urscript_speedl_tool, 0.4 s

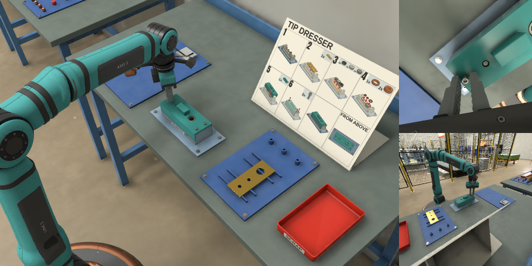R -166 939 1073, 0 100 0, 22 0 -98, 16. Camera 1018, -5 72 69, 100 7 0

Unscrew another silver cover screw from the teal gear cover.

speedl(in_tool([0.027, 0.079, -0.053, 0.00, 0.00, 1.32]), a=5)
rq_move(218)
